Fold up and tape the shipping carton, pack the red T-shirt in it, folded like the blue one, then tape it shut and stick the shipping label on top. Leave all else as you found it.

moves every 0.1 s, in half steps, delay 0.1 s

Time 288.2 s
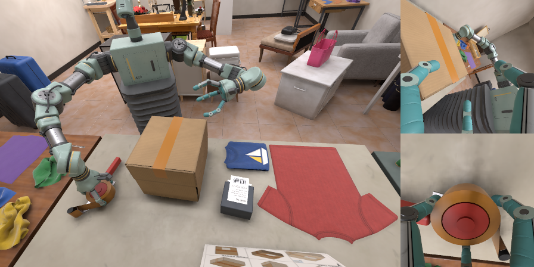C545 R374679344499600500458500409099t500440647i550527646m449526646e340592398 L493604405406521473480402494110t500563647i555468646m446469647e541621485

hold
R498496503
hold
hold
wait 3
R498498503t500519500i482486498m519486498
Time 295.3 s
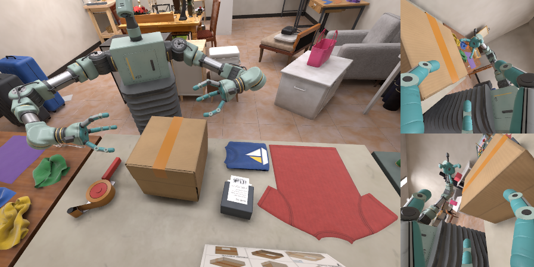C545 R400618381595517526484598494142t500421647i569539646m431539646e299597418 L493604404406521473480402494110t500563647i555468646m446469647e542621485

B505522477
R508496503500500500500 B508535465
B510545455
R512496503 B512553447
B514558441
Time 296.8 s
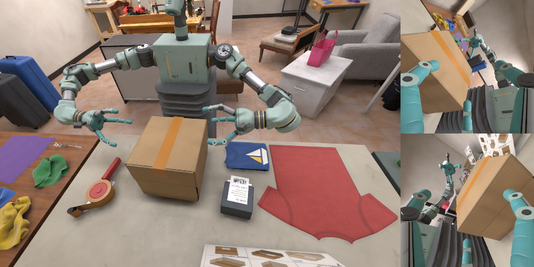C545 R408617387597517483483599502142t500421647i569539646m431539646e332597465 L502604369404521517480402503110t500563647i555468646m446469647e579621420

hold
hold
hold
hold
hold
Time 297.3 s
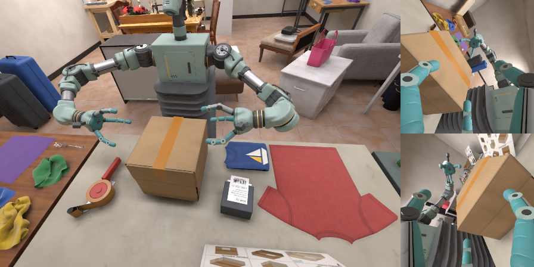C545 R407618387597517483483599502142t500421647i569539646m431539646e332597464 L501604369404521516479402503110t500563647i555468646m446469647e579621420

hold
R499500502t500502500i498499500m503499500 L499502504t500499500i498501500m502501500
R502504501499500497500t500510500i490495500m510495500 L503508502501500503500t500490500i490506500m509505500
R504514498499500494500t500512500i489494500m511494500 L507520500501500506500t500489500i489507500m511506500
R507522497499500494500t500510500i489494500m511494500 L511530498502500508500t500490500i489506500m511506500
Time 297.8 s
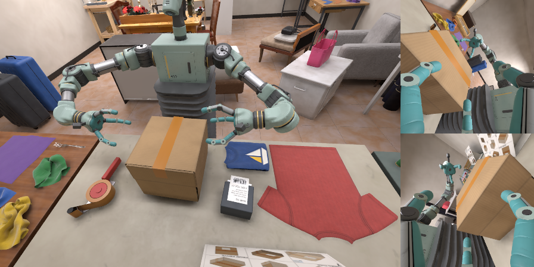C545 R407618387597516483484599502128t500427647i563536647m438536647e332597464 L501605369403520517480402503099t500558647i550471646m450471647e580621421

R509530494498500492500t500506500i490494500m511494500 L511544498500500510500t500494500i489506500m510506500
R512534493498500489500t500505500i489494500m511494500 L510552500501500513500t500496500i490506500m510506500
R514540493498500489500t500505500i489494500m511494500 L507558500501500513500t500496500i496503500m504503500
R517540492499500487500t500506500i489494500m511493500 L504562501503500514500t500492500i496502500m504503500
R519540494498500489500t500508500i489494500m511493500 L503564502503500514500t500498500i497501500m503502500
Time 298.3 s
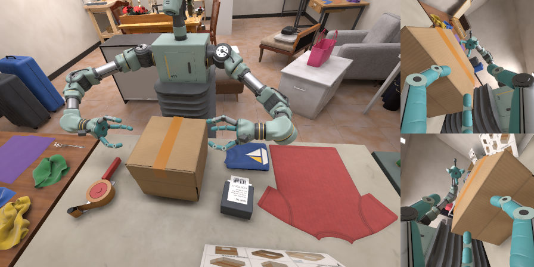C545 R410626385598508483492600501093t500439647i545526647m455526646e334605461 L504617368402511517489401501072t500547647i537479646m463479647e579629425

R521540495499500487500t500509500i490494500m510494500 L501564503503500514500t500495499i492505499m509505499
R523540494498500489500t500509500i496497500m504498500 L501564503501498513500t500495500i499501500m501500500
R525540495498500489500t500509500i496497500m504498500 L495564504501500513500t500495499i497502499m504502499
R527538496497498491500t500510500m502499500 L489566505502500511500t500497500i503498500m497498500
R528536497498500492500t500502500i496498500m504498500 L481564506500500510500
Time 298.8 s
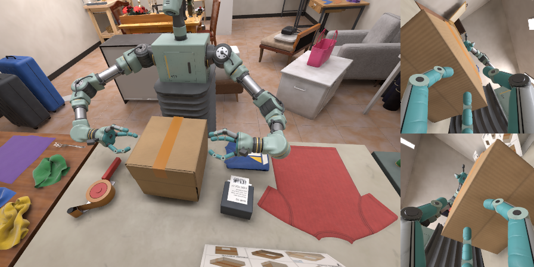C545 R414635384599500484500600499070t500453647i536520647m465521646e338614458 L503631368401501517499400500060t500540646i532482646m468482646e576638428

R530534499498500492500t500511498i484491496m515491496e523530477 L477560506502500508500i502498501
R527530499500500493500t500502500i499500500m501499500 L477550506500500507500
R522520500499500494500t500511498i491495498m509495498 L479536505501500506500
R514514500t500500501i507504502m493504502 L487522505
R509506501 L492510504
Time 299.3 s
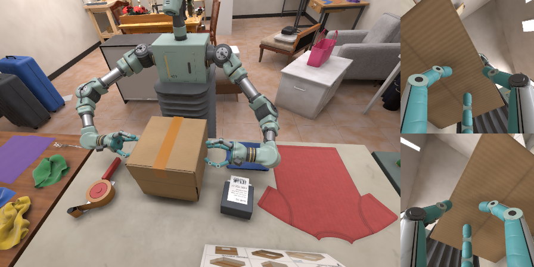C545 R419641383599495484505600499051t500462646i528516645m473516645e341618455 L499641369401496516504400499063t500540646i534480647m466480646e572643429

Rt500497501i507504501
hold
Rm498501500
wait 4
R506496502 L493496503
R514496500 L487498505
